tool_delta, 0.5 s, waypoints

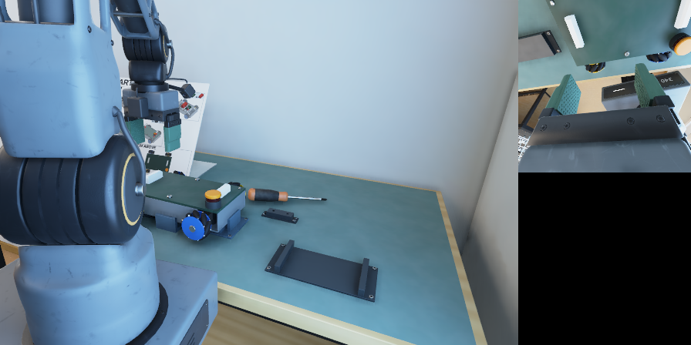R -210 183 646, -1 100 0, 92 1 -39, 80. Base. Camera 362, 1 35 94, 100 -3 0

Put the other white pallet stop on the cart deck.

R463540461500500500500 B500500500
